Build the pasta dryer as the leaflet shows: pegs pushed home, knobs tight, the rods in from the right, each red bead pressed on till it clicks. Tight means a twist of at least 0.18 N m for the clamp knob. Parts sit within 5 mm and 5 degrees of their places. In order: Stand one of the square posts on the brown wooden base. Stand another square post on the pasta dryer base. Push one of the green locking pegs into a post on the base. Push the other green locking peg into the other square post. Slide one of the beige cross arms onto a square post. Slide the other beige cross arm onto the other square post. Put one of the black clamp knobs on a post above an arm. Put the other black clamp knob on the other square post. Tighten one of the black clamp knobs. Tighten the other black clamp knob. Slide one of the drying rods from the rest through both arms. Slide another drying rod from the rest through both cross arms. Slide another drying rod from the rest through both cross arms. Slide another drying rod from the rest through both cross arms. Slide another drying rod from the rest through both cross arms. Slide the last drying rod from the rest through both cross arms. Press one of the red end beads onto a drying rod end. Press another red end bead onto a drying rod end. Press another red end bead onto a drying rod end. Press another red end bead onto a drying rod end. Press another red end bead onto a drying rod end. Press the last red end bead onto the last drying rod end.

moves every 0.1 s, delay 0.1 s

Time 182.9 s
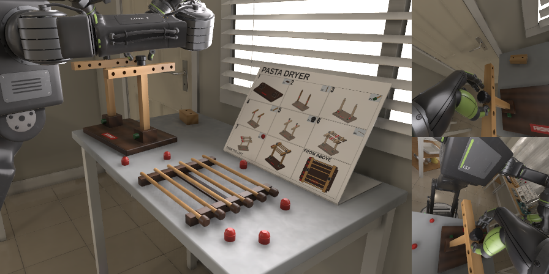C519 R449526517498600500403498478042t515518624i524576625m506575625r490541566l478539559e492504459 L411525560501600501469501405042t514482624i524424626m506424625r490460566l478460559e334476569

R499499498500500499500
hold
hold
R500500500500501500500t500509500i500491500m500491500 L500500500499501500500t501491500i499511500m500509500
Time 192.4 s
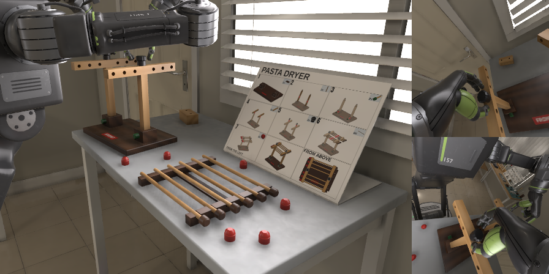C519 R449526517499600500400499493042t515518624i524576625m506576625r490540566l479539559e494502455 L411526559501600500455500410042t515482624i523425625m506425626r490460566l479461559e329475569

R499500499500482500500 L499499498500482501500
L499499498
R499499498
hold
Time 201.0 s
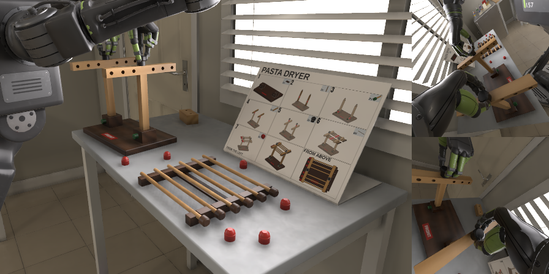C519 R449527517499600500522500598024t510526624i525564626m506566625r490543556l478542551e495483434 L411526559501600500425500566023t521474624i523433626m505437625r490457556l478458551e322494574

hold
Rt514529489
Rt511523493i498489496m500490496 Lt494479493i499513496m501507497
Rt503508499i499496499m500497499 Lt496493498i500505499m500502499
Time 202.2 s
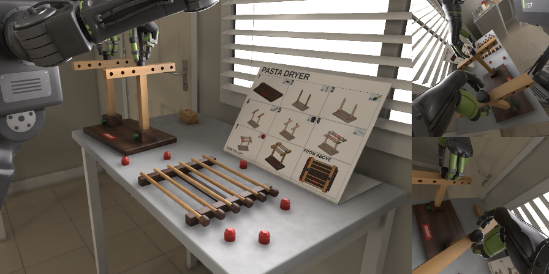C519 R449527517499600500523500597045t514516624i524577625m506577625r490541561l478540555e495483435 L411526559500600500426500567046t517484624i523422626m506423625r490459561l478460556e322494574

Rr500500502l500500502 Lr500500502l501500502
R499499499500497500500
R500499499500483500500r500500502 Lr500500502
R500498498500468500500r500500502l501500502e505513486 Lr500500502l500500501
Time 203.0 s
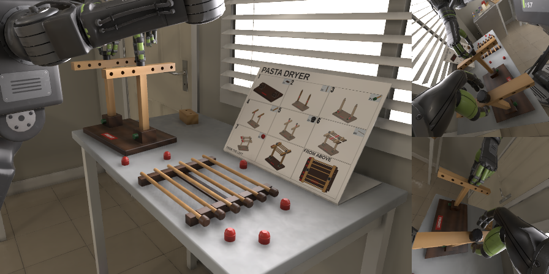C519 R449526517499600500465500594044t515517624i524576625m506577625r490540566l479539559e498491430 L411526559500600500426500567044t515483624i523423625m506424625r490459565l479461559e322494574

hold
hold
Rt500506500i500494500m500494500
R500501499500501500500t500512500i500488500m500488500
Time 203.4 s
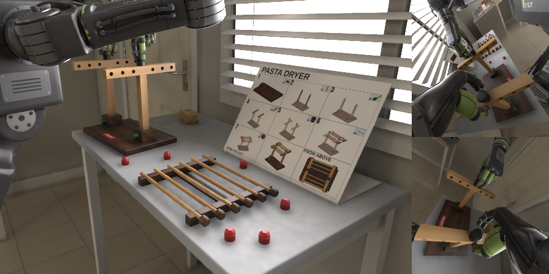C519 R448526517499600501463499593044t515517624i524576625m506576625r490540566l479539559e498491430 L411526559501600500426500567044t515483624i523423625m506424625r490460566l479461559e322494574

Rt500511500i500488500m500488500
Rt500510500i500494500
Rt501501499i500498499m500500499
R499499498500502500500t502513496i499493497m500495497r500500499l500500499
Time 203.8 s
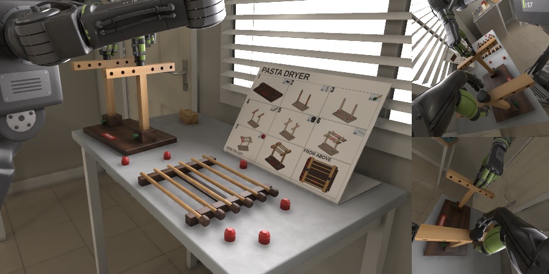C519 R449527517499600501464499593027t514524625i524567626m507566626r490540566l479539559e498491430 L411526559500600500426500567044t515483624i523423625m506424625r490460566l479461559e322494574

R499499499500508500500t503525492i498486496m499489495r500500497l500500497
R499499499500515500500t504533488i497483495m499486494
R499498499500519500500r500500497l501500497
R499498499500520500500i497483494m499485494r500500497
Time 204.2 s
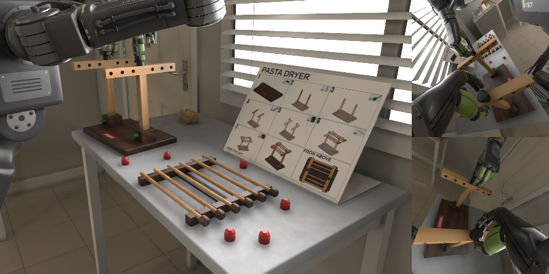C519 R449527517499600500478500598024t512526624i524566625m506565625r490540563l479539557e497489430 L411526559500600500426500567044t515483624i523423625m506424625r490460566l479461559e322494574

R499498500500520499500t509532488l501501498
R499498500500521499500t512532488r500500497l500500498
R500498500500521500500e495486508 L499499499
R500498499500519500500t515532488i497485495r500501497l500500498
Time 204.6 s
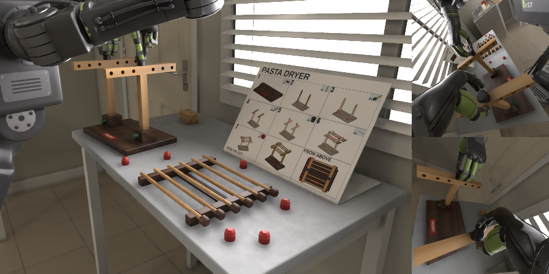C519 R448527517499600500508500600023t507527623i524564625m506565625r490540560l479540554e496484433 L411526559500600500426500567044t515483624i523423625m506424625r490460566l479461559e322494574

R500498499500513500500
Rt518532488l500501498
hold
Rt519532488r500501499l500501499
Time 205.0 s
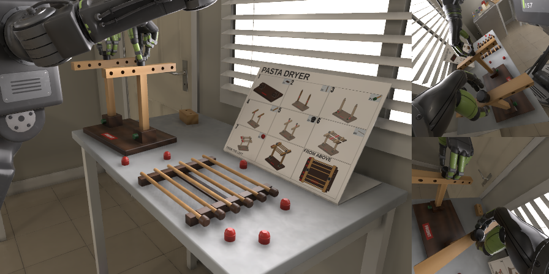C519 R448527517499600500522500598023t506527623i524564625m506565625r490541557l478540552e495482434 L411526559501600500426500567044t515483624i523423625m506424625r490460566l479461559e322494574

hold
Rt520533487r500501499l500501499
hold
hold
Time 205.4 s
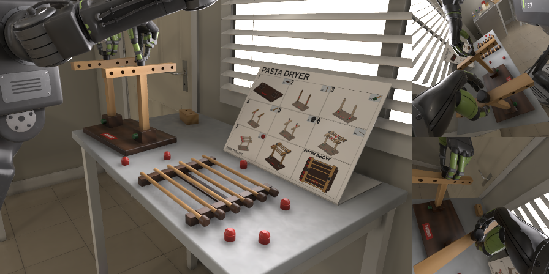C519 R449527517499600500522500598023t507526623i524564625m506565625r490542556l478542551e495482434 L411526559500600500426500567044t515483624i523423625m506424625r490460566l479461559e322494574

Rt511517496i498492498m500492497 L499489499t500501500i500499500m500499500
R499499499t499500500i500499500m500499500 L499480500500499500500
Rt500498500i500502500m500502500 L499476507499494497500
R499498499t501497500i500504500m500504500 L498478516497488493500
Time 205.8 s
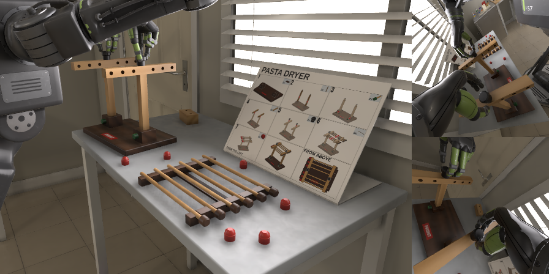C519 R449527517499600500522500598026t506524624i525564625m506566625r490542556l478542551e495482434 L411521560501600500425501566046t515483624i524423625m506423625r490460566l479461559e322492573

R499490499t504491500i500511500m500511500r500499502l501499502 L497486525495483489500
R501482499t507489500i499512500m500510500r500499504l500499503 L496494530494479486500
R511482499t506494500i499508500l500498506 L495498532494478486500e470512493
R523488499500501500500t504499500r500499506 L496499531494478486500e470511491
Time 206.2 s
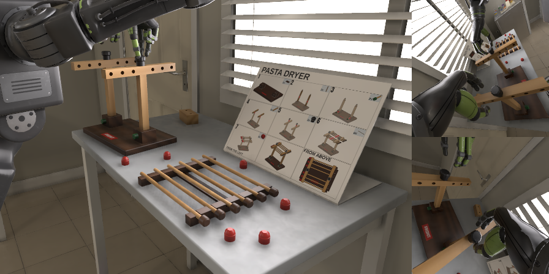C519 R449522517499600500523500597046t512515624i524576625m506576625r490541559l478541553e494481433 L411516571519598494412520542046t515484624i523423625m506423625r490460566l479461559e310497571

R535500499500502500500t502502501l500500503 L498498527495479487500
R544513500500503500500r500500504l501500502 L499499523495481488500
R548519500500503500500m501500500r500500502 L499498517497486491500
R547519500500503500500r500500502l500500501 L499499512498491494500
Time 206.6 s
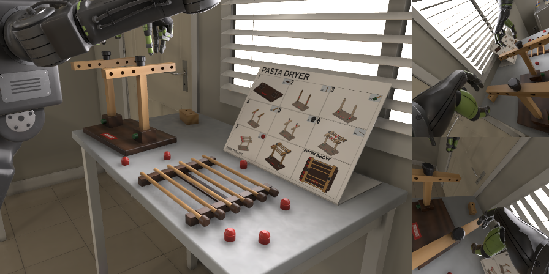C519 R465524518499600500526500597046t514516625i524577625m506577625r490540564l478540558e497487426 L410515583539592495409539513046t515484624i523423625m506423625r490460566l479461559e301501568

R545518500l500500501e503513486 L499499505
R545518500500502499500
R542516500500503499500
R538515500l500499501
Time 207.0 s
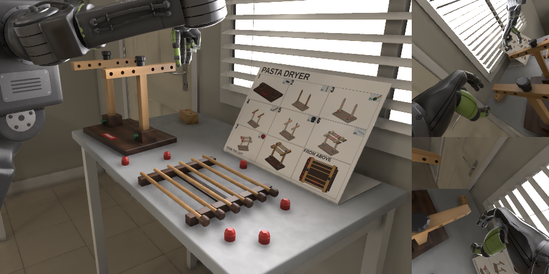C519 R485532519499600500529501596046t514516625i524577625m507577625r490540566l478540559e498493421 L410515586542591496410542508046t515484624i523423625m506423625r490460566l479461559e300501567

R529511499501502500500
R519507499
R509503499
hold
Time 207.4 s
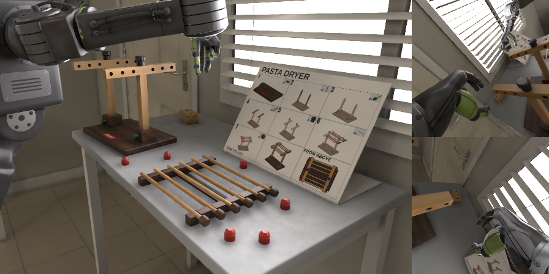C519 R497537519499600500531500595046t514516625i524577625m507577625r490540566l478539560e498496419 L410515586542591496410542508046t515484624i523423625m506423625r490460566l479461559e300501567

hold
hold
hold
B500501499
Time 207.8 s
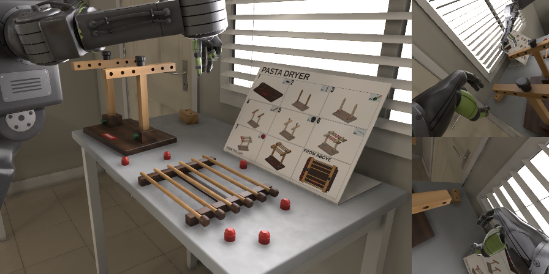C519 R497537519499600500531500595046t514516625i524577625m507577625r490540566l478539560e498496419 L410515586542591496410542508046t515484624i523423625m506423625r490460566l479461559e300501567

B498503492
B495509479
R498498499 B492516464
B490522450
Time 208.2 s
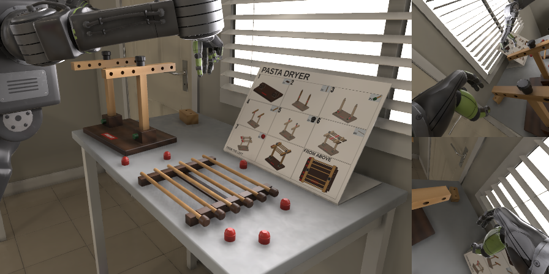C519 R497537512499600501537500593046t514516625i524577625m507577625r490540566l478539560e492496413 L415515584542591494410542513046t515484624i523423625m506423625r490460566l479461559e302501572

B488526440
B486529433
B486531430
B486531429
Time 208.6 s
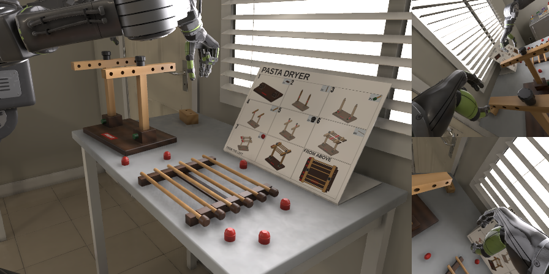C519 R492537491499600501554500584046t514516625i524577625m507577625r490540566l478539560e469496394 L425515577540591486415542531046t515484624i523423625m506423625r490460566l479461559e314501587

B487529432
B488526439
B490522449
B492516461
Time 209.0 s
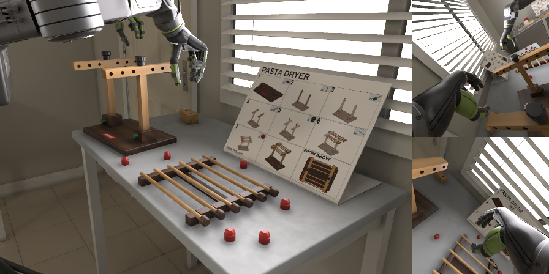C519 R485537472500600501569500572046t514516625i524577625m507577625r490540566l478539560e444496381 L435515569536591478422542546046t515484624i523423625m506423625r490460566l479461559e328501600

B495509477
hold
hold
hold
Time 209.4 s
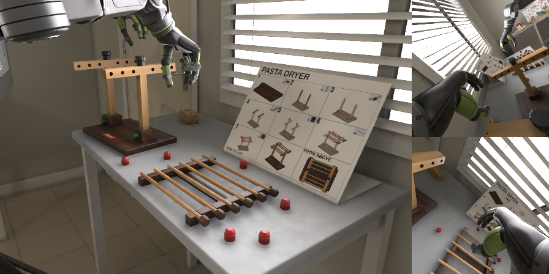C519 R483537467500600501572500569046t514516625i524577625m507577625r490540566l478539560e438496378 L438515567535591477424542549046t515484624i523423625m506423625r490460566l479461559e332501602

hold
hold
hold
hold
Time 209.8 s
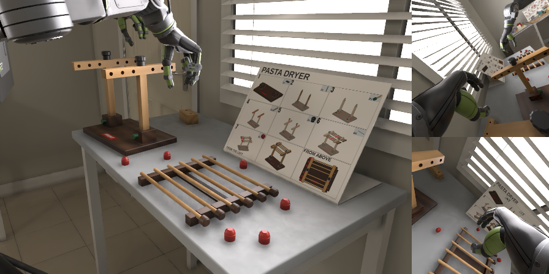C519 R483537467499600501572500569046t514516625i524577625m507577625r490540566l478539560e438496378 L437515567535591477424542549046t515484624i523423625m506423625r490460566l479461559e331501602

hold
hold
R506507495t501508500i500493500m500493500
R513516492500501500500t501512500i500488500m500488500
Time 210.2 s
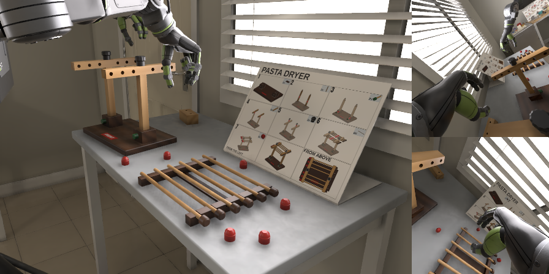C519 R484538467500600501572500569043t515518625i524576625m507576625r490540566l478539560e438496378 L437515567536591477424542549046t515484624i523423625m506423625r490460566l479461559e331501602

R522526487500502500500t501504499i500499500m500499500
R529533484500502500500t501514497i499494499m499495499r500500498l501501498
R532538482500503500500t500504499i500497499m500498499r499500500l501500500
R533539481500503499500t501514497i499490498m500491498r500500498l500500499
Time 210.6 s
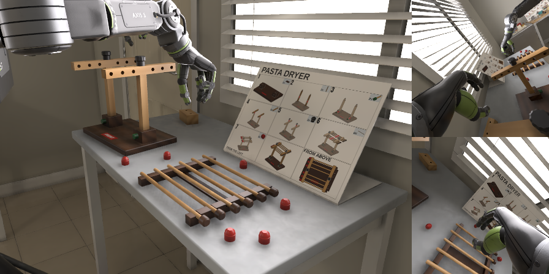C519 R496552461499600501574500567021t516531623i523567625m506568624r490540565l479539559e439502378 L437515567535591477424542549046t515484624i523423625m506423625r490460566l479461559e331501602

R533539481500503499500t499497502i500498501m500497501r500500501l500500501
R533539482t500504499i500498500m500498500r500501500l500501500e507514509
R534539482500502500500t499494501i501503501m500502501r500500501l500500501e508513514
R534538482500503500500t499495501i501501501
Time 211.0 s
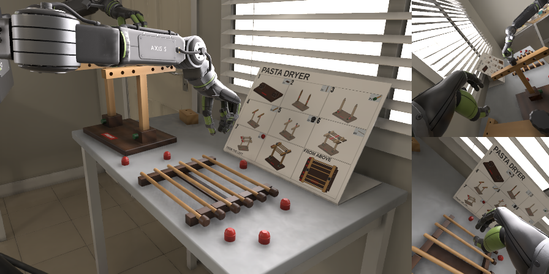C519 R512569453499600501577500564016t516534623i523564625m506565624r490540565l479539559e441509382 L437515567536591477424542549046t515484624i523423625m506423625r490460566l479461559e331501602

R532537483500503499500i500501501m500501501
R529534484500503499500
R522526488
R514517492
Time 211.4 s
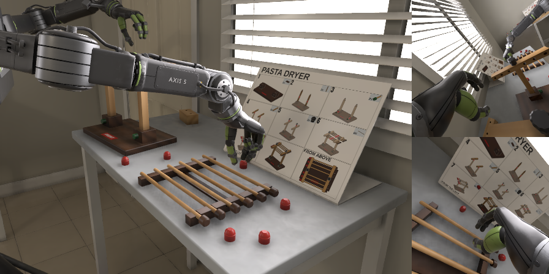C519 R524584446499600501579501561022t515528625i523565626m506566625r490540566l478539560e445517390 L438515567535591477424542549046t515484624i523423625m506423625r490460566l479461559e331501602

R507507496
hold
hold
hold
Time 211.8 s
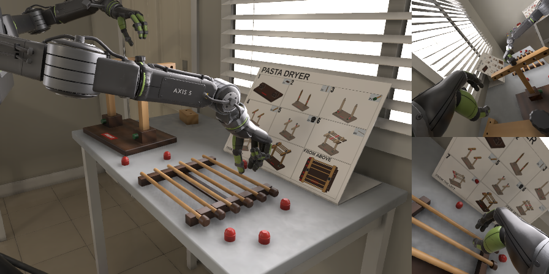C519 R527586445499600501579500561022t515528625i523565626m506566625r490540566l478539560e445519392 L437515567536591477424542549046t515484624i523423625m506423625r490460566l479461559e331501602

hold
hold
hold
R499498500
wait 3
R499506500500501499500
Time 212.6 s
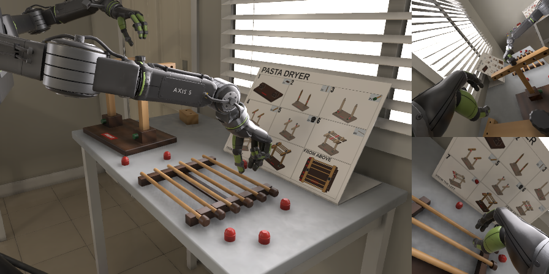C519 R527586446499600501579500561022t515528625i523565626m506566625r490540566l478539560e445519392 L438515567535591477424542549046t515484624i523423625m506423625r490460566l479461559e331501602

R499513500
R498516500
R499513500
R499508500
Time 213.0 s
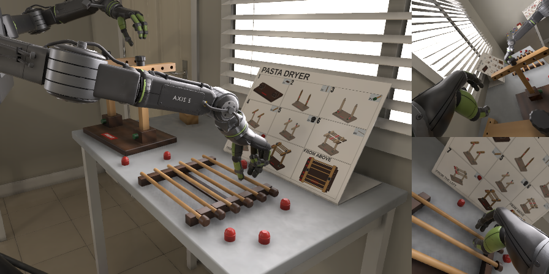C519 R527593446500600501580500560022t515528625i523565626m506566625r490540566l478539560e445522393 L438515567535591477424542549046t515484624i523423625m506423625r490460566l479461559e331501602

hold
hold
R498499499
hold
hold
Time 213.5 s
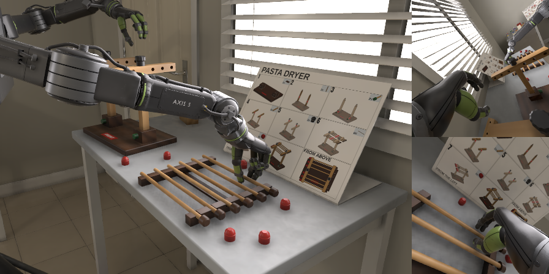C519 R527593446500600501580499560022t515528625i523565626m506566625r490540566l478539560e445523393 L437515567535591477424542549046t515484624i523423625m506423625r490460566l479461559e331501602

Rt500504500i498498500m499497500
Rt500503501
Rt500504501i499498500m499497500
Rt500505500i500497500m499496499
Rt501507499i500497500m499496499
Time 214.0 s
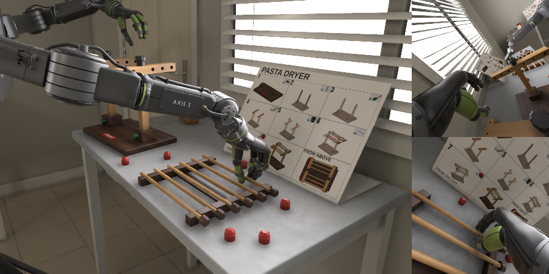C519 R527594446500600501580499560016t515532625i522563626m505562625r490540566l478539560e445523393 L438515567535591477424542549046t515484624i523423625m506423625r490460566l479461559e331501602

Rt501507499i500496499m499496499
Ri500495499m499496499
Rt501507499m500496499
Rt501509498i499496499m500496499
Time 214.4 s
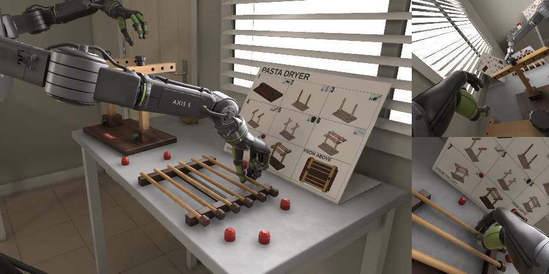C519 R527593446500600501580499560007t515536625i522559625m504558625r490540566l478539560e445523393 L437515567535591477424542549046t515484624i523423625m506423625r490460566l479461559e331501602

Rt500509497i499495498m500495498
Rt499508498
hold
R499498500i500496499
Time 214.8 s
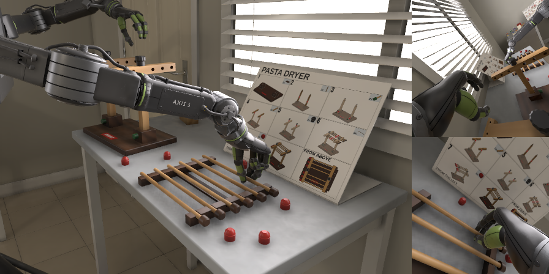C519 R527593446500600501580499560006t515537625i521557625m504557624r490540566l478539560e445523394 L438515567535591477424542549046t515484624i523423625m506423625r490460566l479461559e331501602

R499495500t499508498
R499492499
R499491499
R499492499
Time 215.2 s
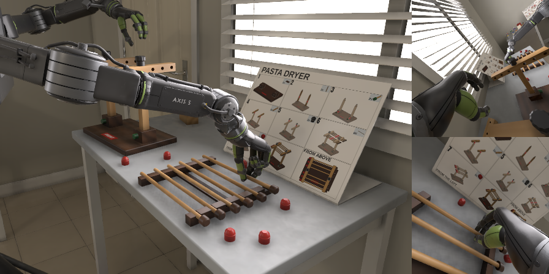C519 R527591446500600501580499560006t514537626i521557625m503557624r490540566l478539560e445522393 L438515567535591477424542549046t515484624i523423625m506423625r490460566l479461559e331501602

R499494500
R499497500
hold
hold
hold
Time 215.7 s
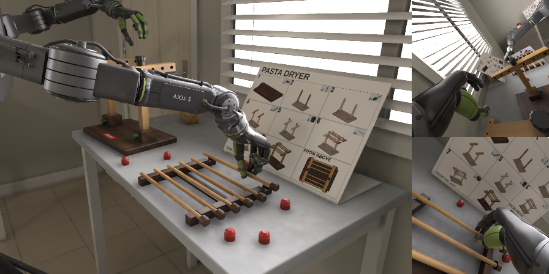C519 R527590446500600501580499560006t514537626i521557625m503557624r490540566l478539560e445521393 L438515567535591477424542549046t515484624i523423625m506423625r490460566l479461559e331501602

hold
R498499499
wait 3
R498489500
R496479500e500487495
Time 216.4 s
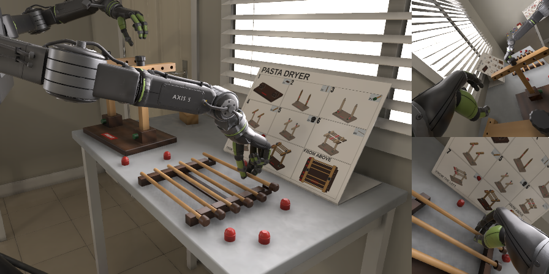C519 R526590446500600501580500560006t514537626i521558625m503557624r490540566l478539560e445521392 L438515567535591477424542549046t515484624i523423625m506423625r490460566l479461559e331501602

R487469501500500501500e498480488
R477464503499499503500e494477483
R468462505498498504500
R462464506497498504500
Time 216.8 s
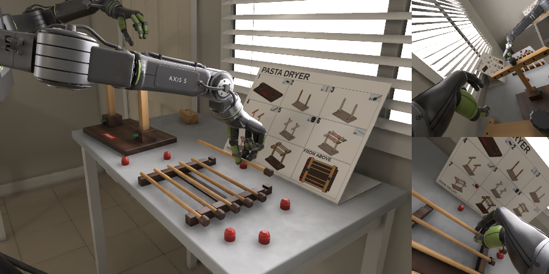C519 R520577447498600500579502561006t514537626i521558625m503557624r490540566l478539560e442511384 L438515567535591477424542549046t515484624i523423625m506423625r490460566l479461559e331501602

R459465507496498505500
R459466507497498505500
R459465507497498505500
R460465507497498506500
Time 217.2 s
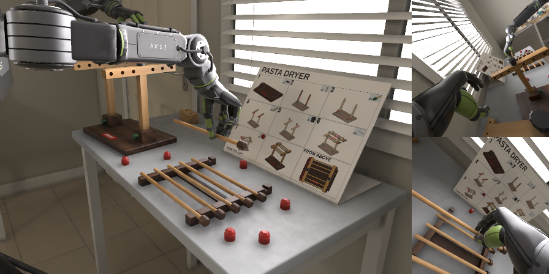C519 R502562449492600495577510563006t514537626i521558625m503557624r490540566l478539560e438504377 L437515567535591477424542549046t515484624i523423625m506423625r490460566l479461559e331501602

R459465507497498506500
R459466507497498505500e495483496
R459465507497498505500
R459465508497497506500
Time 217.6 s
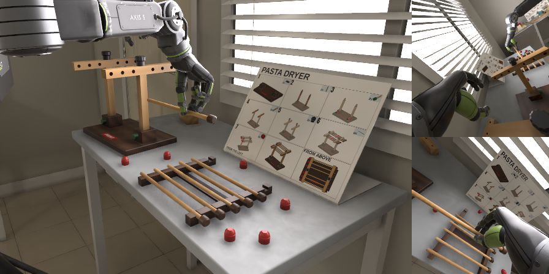C519 R485548452485598490574518565006t514537626i521558625m503557624r490540566l478539560e435498374 L438515567535591477424542549046t515484624i523423625m506423625r490460566l479461559e331501602

R461468509497498505500
R464473511497498504500
R473483513
R482492512499499502500
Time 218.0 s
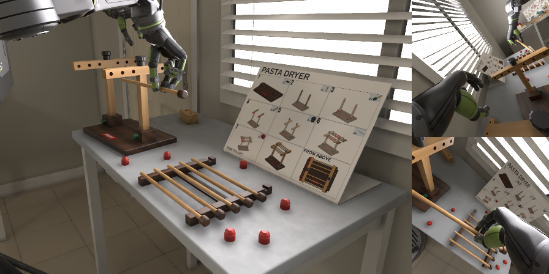C519 R469536456480597485571525566006t514537626i521558625m503557624r490540566l478539560e435493375 L437515567535591477424542549046t515484624i523423625m506423625r490460566l479461559e331501602

R490497507
hold
hold
hold
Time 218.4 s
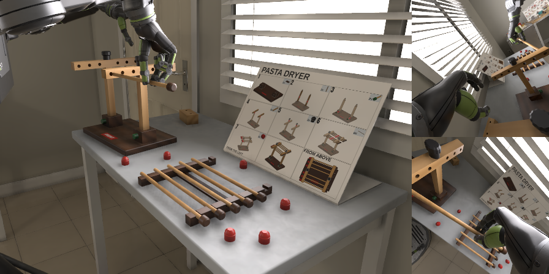C519 R465535458479596484571526566006t514537626i521558625m503557624r490540566l478539560e436492377 L438515567535591477424542549046t515484624i523423625m506423625r490460566l479461559e331501602

hold
hold
R496500503
R494500506
R494500506
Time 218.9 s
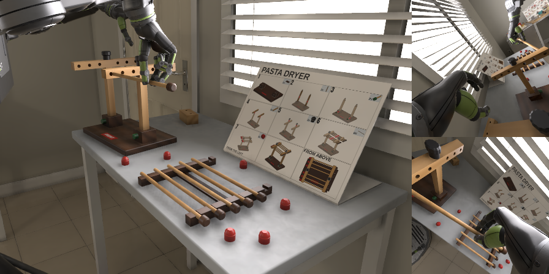C519 R464535459479596484571526566006t514537626i521558625m503557624r490540566l478539560e437492378 L437515567535591477424542549046t515484624i523423625m506423625r490460566l479461559e331501602

R494499504
R494499504
R495499504
hold
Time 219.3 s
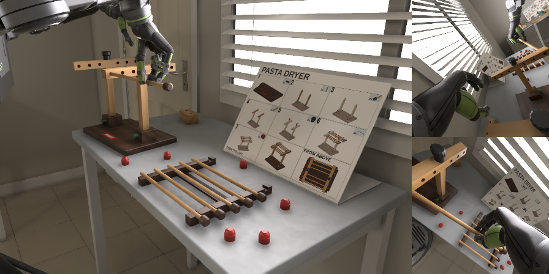C519 R462535462479596484571526566006t514537626i521558625m503557624r490540566l478539560e437492379 L437515567535591477424542549046t515484624i523423625m506423625r490460566l479461559e331501602

R498499500
hold
hold
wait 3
R500499498
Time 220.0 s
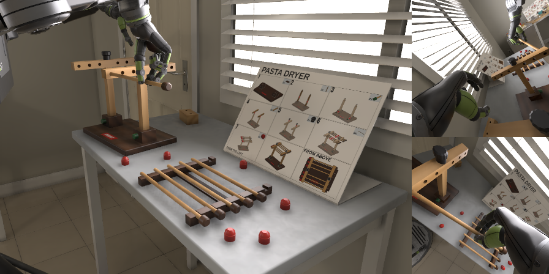C519 R462535462479596484571526566006t514537626i521558625m503557624r490540566l478539560e437492379 L437515567535591477424542549046t515484624i523423625m506423625r490460566l479461559e331501602

hold
hold
hold
R494500505
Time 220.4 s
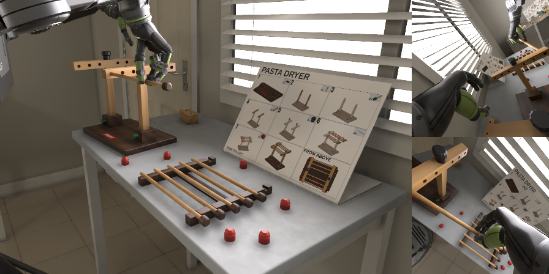C519 R462535462479596484571526566006t514537626i521558625m503557624r490540566l478539560e437492379 L437515567535591477424542549046t515484624i523423625m506423625r490460566l479461559e331501602

R489500511
R485499515
R482499517e506493513
R479499522501501500500e507490517
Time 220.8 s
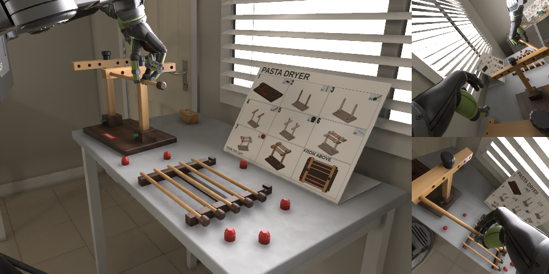C519 R456535468479596484571526566006t514537626i521558625m503557624r490540566l478539560e439490383 L438515567535591477424542549046t515484624i523423625m506423625r490460566l479461559e331501602

R475499526e508489521
R473499528
R473499528
R475498527
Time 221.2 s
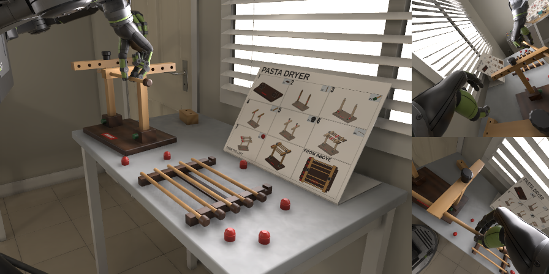C519 R445535480479596485571526565006t514537626i521557625m503557624r490540566l478539560e443486394 L437515567535591477424542549046t515484624i523423625m506423625r490460566l479461559e331501602

R477498524
R482499517
R488499510
R494499504
